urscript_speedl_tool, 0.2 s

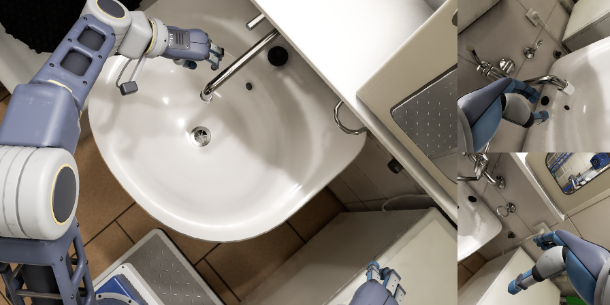R 152 615 -99, 0 100 0, 76 0 65, 81, tips 13 -10 103, 18 89 104, 3 90 105, -11 90 102. L -49 851 286, 23 97 1, -97 23 -5, 27, tips 13 -20 104, 20 -59 105, 5 -60 105, -9 -34 56. Camera 1861, 0 99 14, 100 0 0

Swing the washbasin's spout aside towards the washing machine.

speedl(in_tool([0.000, 0.000, 0.000, 0.00, 0.00, 0.00]), a=5) # right
rq_move(0) # right
set_thumb([0.000, 0.000, 0.000]) # right
set_index([0.000, 0.000, 0.000]) # right
set_middle([0.000, 0.000, 0.000]) # right
set_ring([0.000, 0.000, 0.000]) # right
speedl(in_tool([0.101, -0.063, 0.014, 0.00, 0.00, 0.00]), a=5) # left
rq_move(169) # left
set_thumb([0.000, 0.000, 0.000]) # left
set_index([0.000, 0.000, 0.000]) # left
set_middle([0.000, 0.000, 0.000]) # left
set_ring([0.000, 0.000, 0.000]) # left
